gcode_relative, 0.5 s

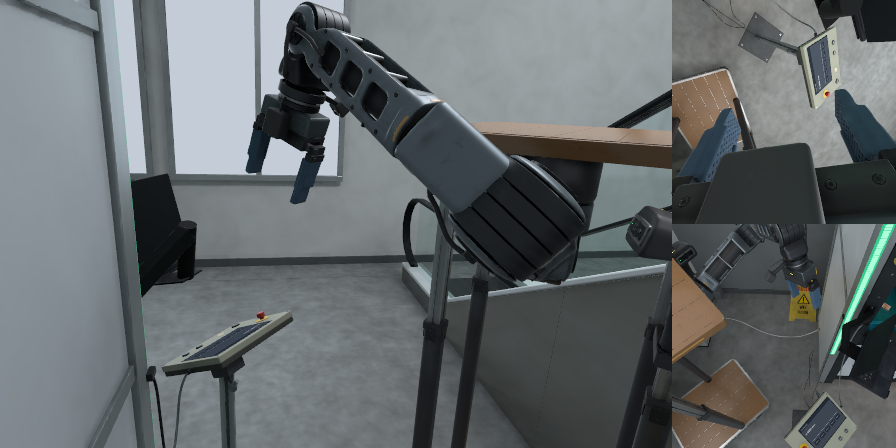R 628 -343 1437, 1 -34 -94, 0 -94 34, 93. Camera 1123 124 1558, -79 -55 -27, -58 81 4

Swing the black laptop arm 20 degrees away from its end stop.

G91 G1 X-23.2 Y22.6 Z30.2 A0.0 B0.0 C0.0 S93.3
